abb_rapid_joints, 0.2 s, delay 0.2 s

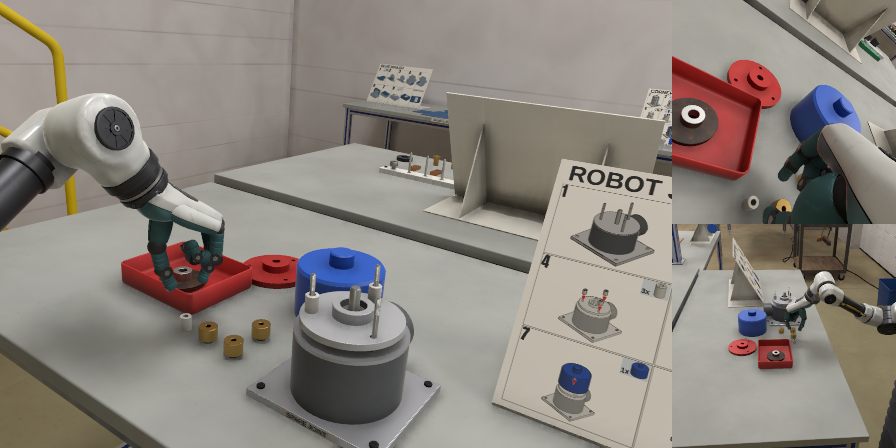R joints 15 33 113 21 -88 25, 488 -388 78, 0 0 -100, 97 -26 0, 16, tips 15 25 125, 15 68 126, 6 44 74, -10 40 66, -22 39 60. Torso joints 337. Base. Camera 80 -902 387, 77 54 -33, 60 -80 8
MoveAbsJ [14.6,33.4,113.1,21.4,-87.8,24.8], vmax, fine, tool0;
g_MoveTo 16.1;
Set_thumb [14.9,25.0,124.5];
Set_index [15.1,68.3,125.6];
Set_middle [6.3,44.0,73.8];
Set_ring [-9.6,40.0,66.0];
Set_little [-21.6,38.8,59.6];
Set_torso [336.8];
Set_base [0.0,0.0,0.0];

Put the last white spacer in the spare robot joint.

MoveAbsJ [12.3,30.3,111.2,18.2,-84.3,23.4], vmax, fine, tool0;
g_MoveTo 16.5;
Set_thumb [14.9,25.0,124.6];
Set_index [14.6,68.4,125.6];
Set_middle [6.2,43.9,73.5];
Set_ring [-9.7,40.0,66.1];
Set_little [-21.5,38.8,59.7];
Set_base [-0.1,0.0,0.0];
